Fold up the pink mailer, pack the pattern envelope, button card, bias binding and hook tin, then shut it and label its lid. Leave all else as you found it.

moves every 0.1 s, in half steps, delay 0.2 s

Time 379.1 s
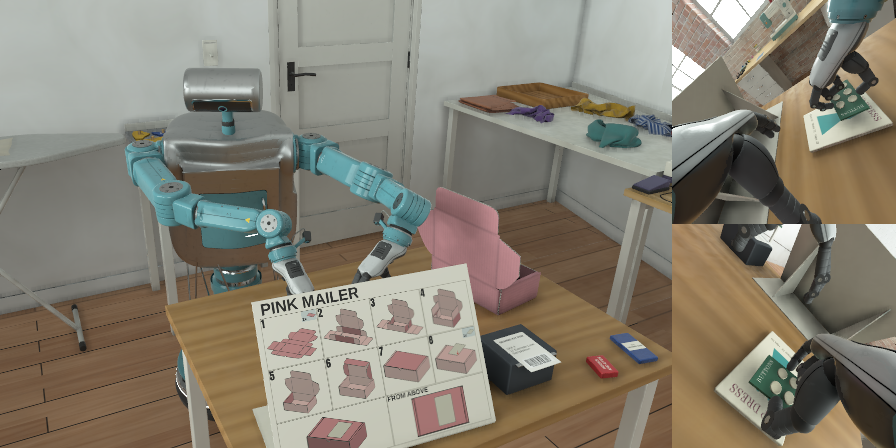C524 R480687547500600500548500412029t517518608i516578608m506545563e399636595 L518669537497600497564504577096t515521618i521384618m504384620e521632623

R498526500
R500516500
R500508500
hold
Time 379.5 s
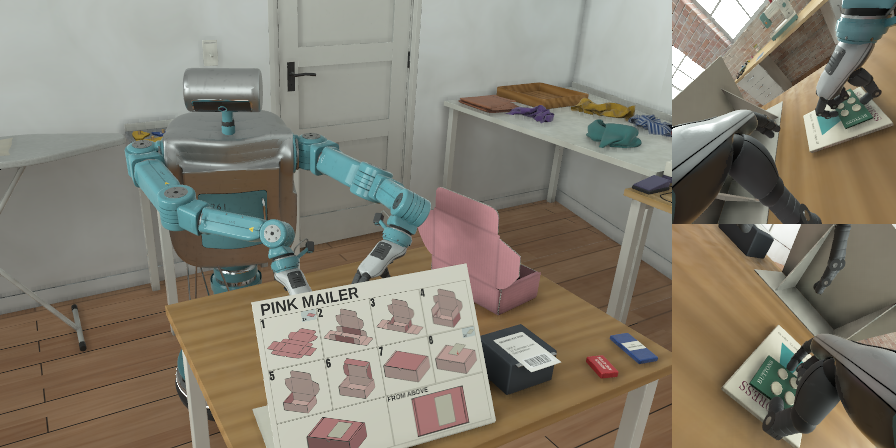C524 R480693547500600500547500412029t516518608i516578608m506545563e401640596 L518669537497600497564504577096t515521618i521384618m504384620e521632623

R500502500
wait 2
R500496500t500510497i502488497 Lt500503499i500498499m500498499
R500492500t500502499i500497499
R500488500t500499500i500501501 Lt499502499
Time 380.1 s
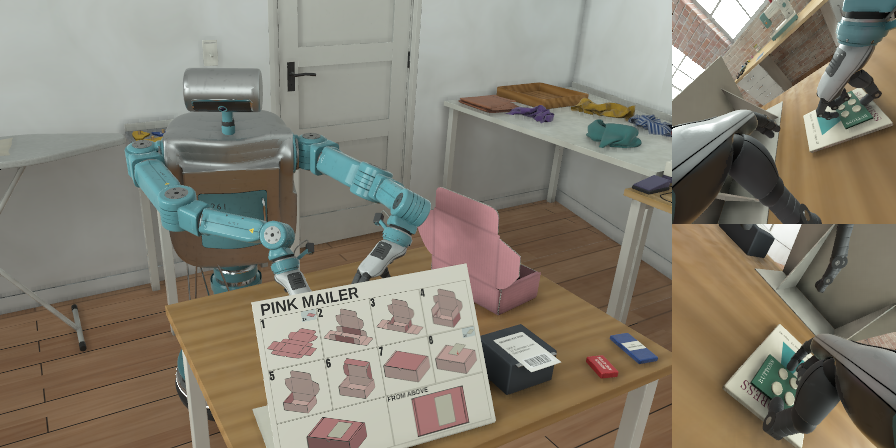C524 R480694547500600500547500412029t515518608i516578608m506545563e401641596 L518669537497600497564504577096t515521618i521384618m504384620e521632623

R500486500t500499501i499502503 Lt500501499
R500478500t500498502i500503505
R494466500t499494505i499504506m500499504
R468456504500496500500t500495504i500502503m500498507
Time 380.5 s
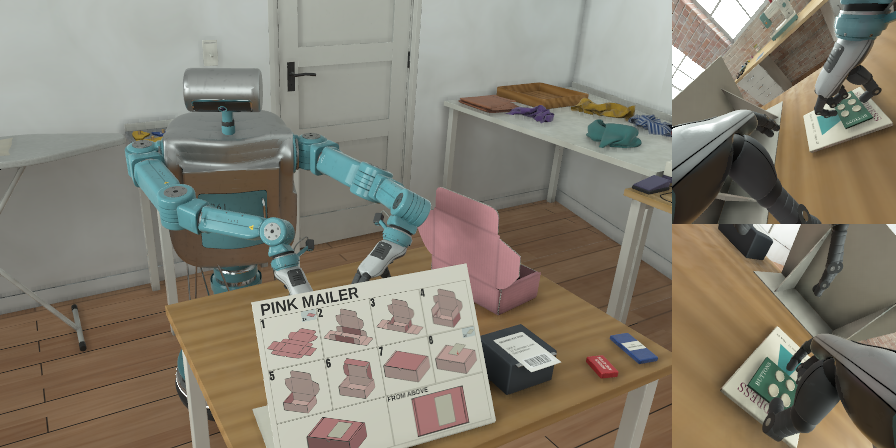C524 R480691547500600500547500412031t515517608i516580610m506545563e401640596 L518669537497600497564504577096t515524616i521382617m504382619e521632623

R438452508500492500500i500501501m500498508e415474455 L494500500500502500500
R414450510500488500500t501498502m500500506e393472455 L464506500500512500500e498500500
R405446512502488500500m500501504e387474463 L430510503500524500500e494506496
R401444512502488500500m500501503e388476473 L406512504500530500500
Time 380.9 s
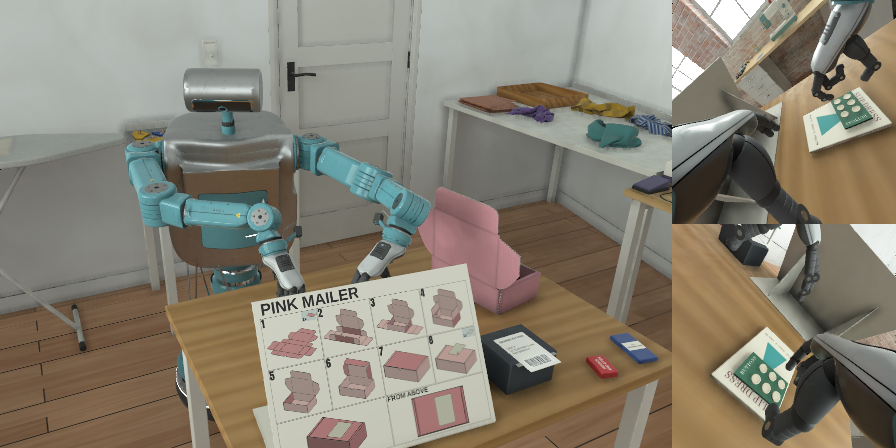C524 R472682548500600499550499414036t515511612i515582614m506543570e391635591 L517669537497600497565504576096t515524616i521382617m504382619e521632623

R399450513502488500500e389480483 L396516505500534500500
R395460513502486502500e387484493 L396518503500534500500
R391470515502486502500e386490501 L404522504500532500500
R389482515502486502500e385498512 L432534502500522500500
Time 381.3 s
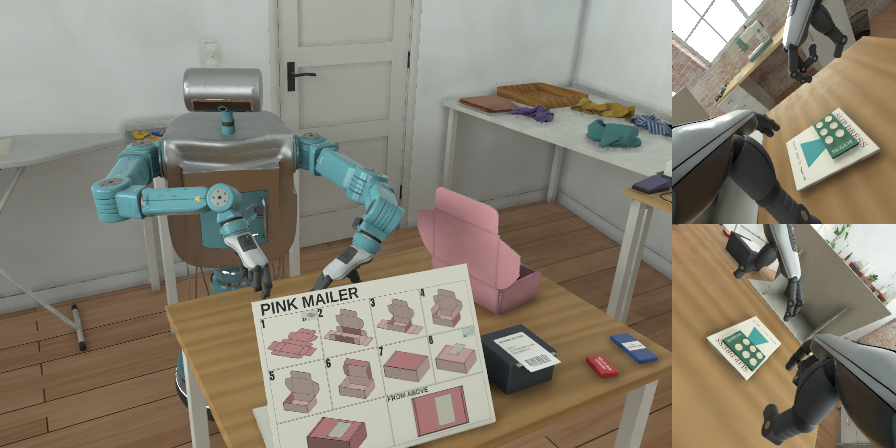C524 R451671551501600499558499418038t516510614i515582614m506544574e367631585 L497672538497600498581504559096t515524616i521382617m504382619e519634621

R387488513502486502500e383502522 L464540502500512500500
R387490513502486500500e388502529 L486526501
R387492515502486500500e388504539
R387492515500486502500e395502547
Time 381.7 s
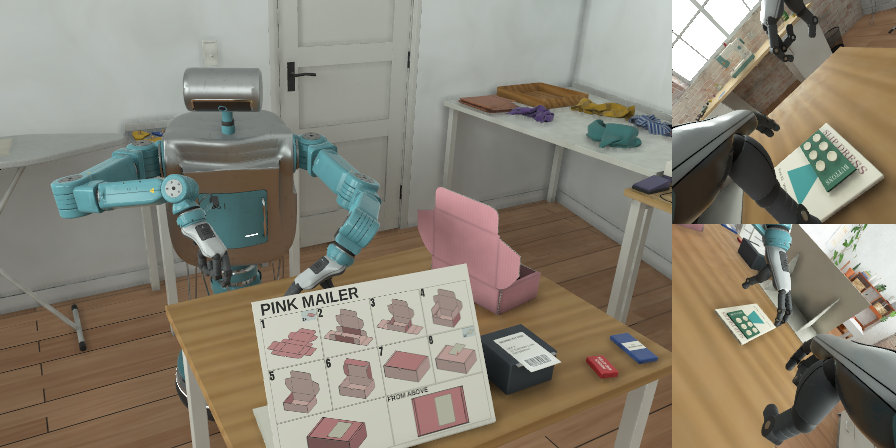C524 R427667554500600500566499425038t516510614i515582614m506544574e343629587 L485679539497600498588504547096t515524616i521382617m504382619e513637619

R387492515500484502500e401500555
R387492513502484502500
R387490513502486500500
R387490513502486500500
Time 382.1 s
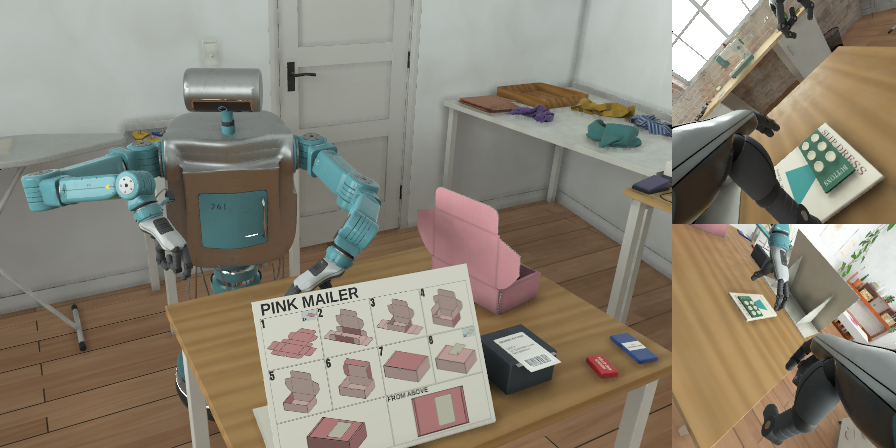C524 R403665558500600499574499432038t516510614i515582614m506544574e320630597 L485680539497600498588504547096t515524616i521382617m504382619e512638618

R387492513502486502500
R389492513500486502500
R393492513500486500500
R405492512502488500500
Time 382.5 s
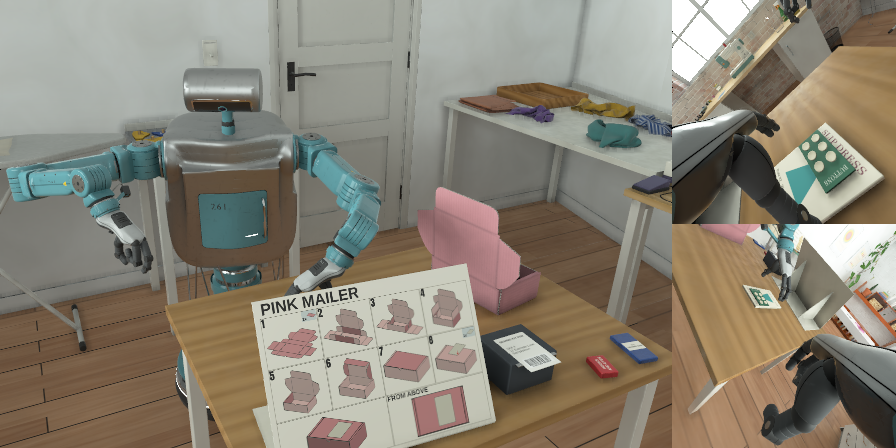C524 R379663561500600500580500440038t516510614i515582614m506544574e303631612 L485680539497600498588504547096t515524616i521382617m504382619e513638618

R424494509502492502500
R458498505500496502500
R486498501
hold
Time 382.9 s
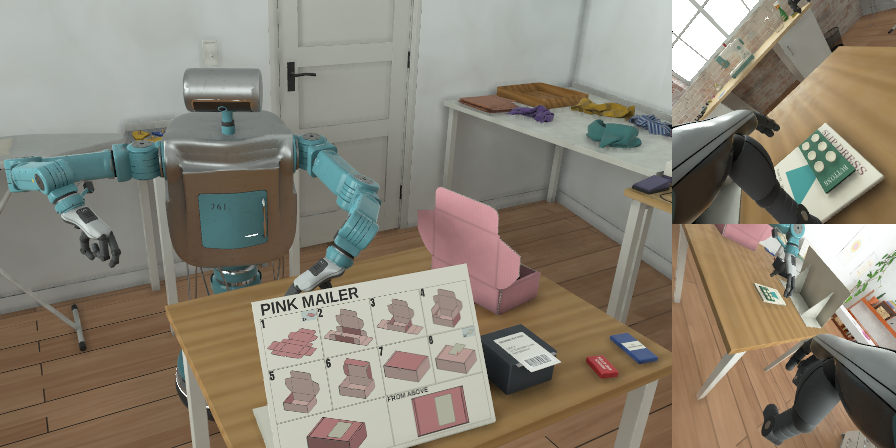C524 R361662564500600500585500447038t516510614i515582614m506544574e294630626 L485680539497600498588504547096t515524616i521382617m504382619e513638618

hold
L500522500
L500542502
L500550502
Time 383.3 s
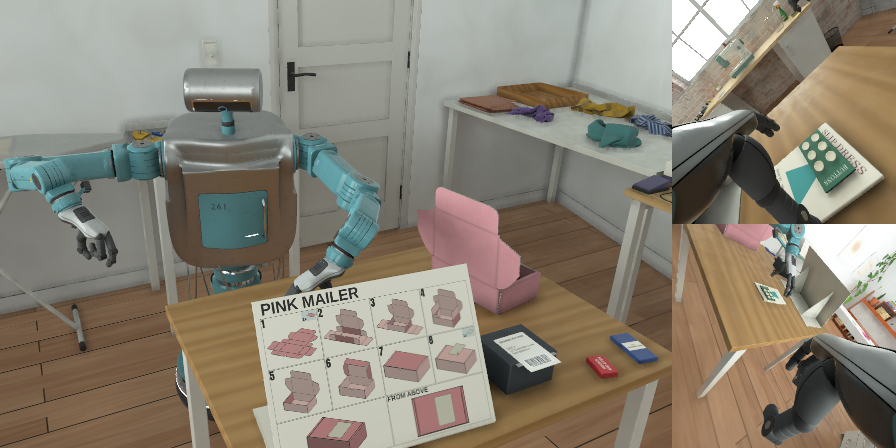C524 R360661564500600500585500447038t516510614i515582614m506544574e294630627 L485680539497600498588504547096t515524616i521382617m504382619e513638618

L502542500
L500536500
L498528500
L498520500
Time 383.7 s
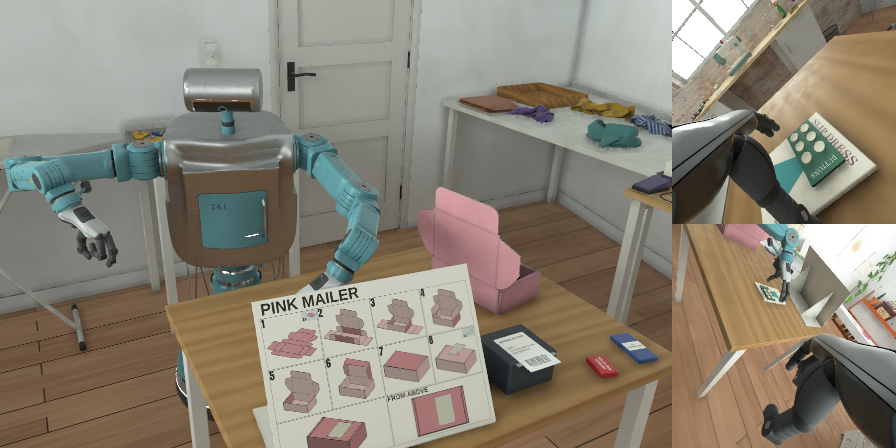C524 R360661564500600500585500447038t516510614i515582614m506544574e294630627 L485690539497600499588504547096t515524616i521382617m504382619e512643619

L500512500
hold
hold
hold
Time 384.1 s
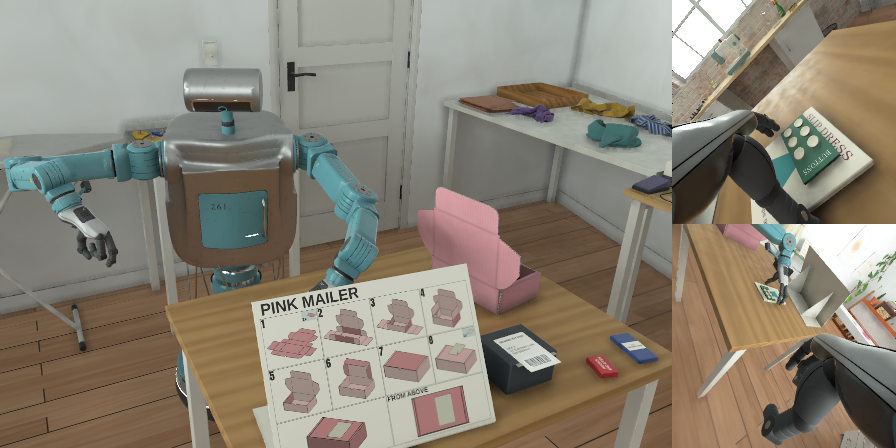C524 R361661564500600500585500447038t516510614i515582614m506544574e294630627 L485693539497600498588504547096t515524616i521382617m504382619e511645619

L500500500t500495503i500507504m500506503
hold
Li500507504m500506504
Li500506503m500505503
Lt500498501i500505503m500505503
Li500501501m500505503
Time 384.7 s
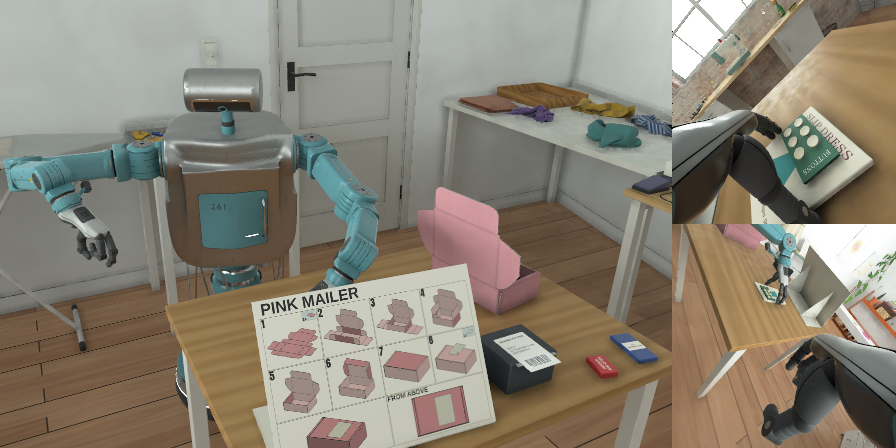C524 R361661564500600500585500447038t516510614i515582614m506544574e294630627 L485693539497600498588504547096t515520619i521389621m504387622e511645619

Lm500505502
Lt500494502i500505502m500502500
Lt500487504i500510503m500504500
Lt500481505i500514504m500506500
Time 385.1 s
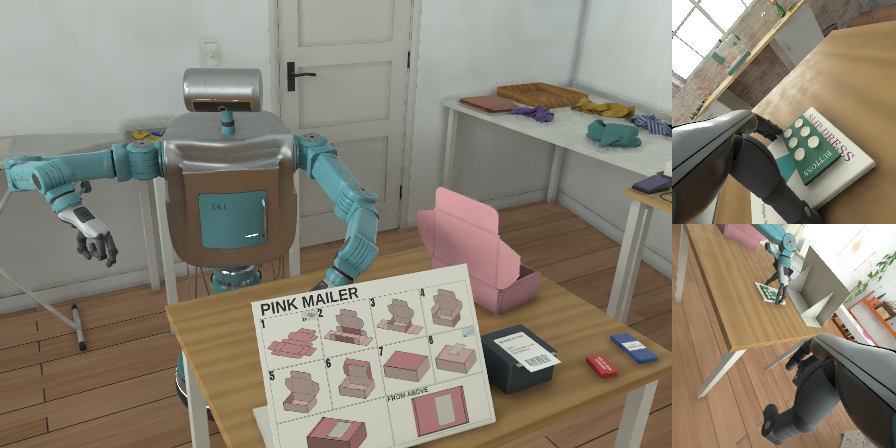C524 R361661564500600500585500447038t516510614i515582614m506544574e294630627 L485693539497600498588504547096t515518620i521391623m504391624e511645619

Lt500483504m500507501
Lt500482504i499515504m500509501
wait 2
L500496500
L500488500
L500476500
L500466500
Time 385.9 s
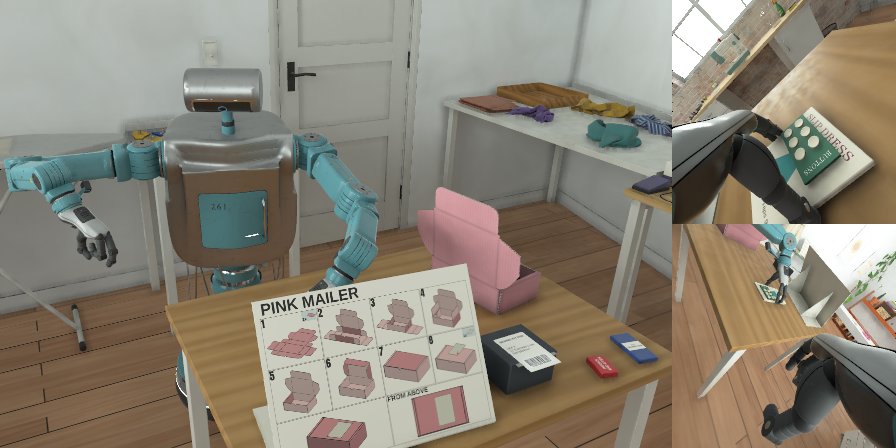C524 R361661564500600500585500447038t516510614i515582614m506544574e294630627 L485693539497600499588503547096t515516621i521392623m504391624e511645619

L500456500
L502448500
L502446500
L500456500t500486503i500510502m500507501
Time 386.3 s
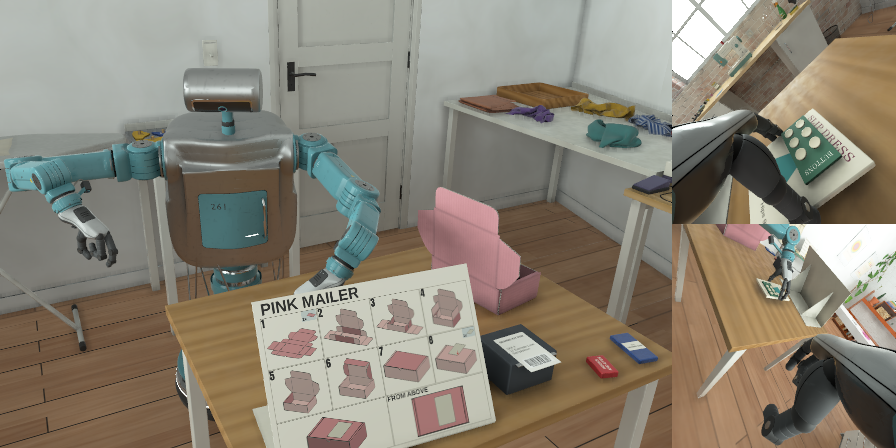C524 R361661564500600500585500447038t516510614i515582614m506544574e294630627 L485685539497600498588504547096t516515621i521394624m504392624e512642619

L500474500t500484502i500513499m500512500
Lt500499499i501497498m500505500
Li501494498m500505500
L500500500t500506498i501497499m500505500
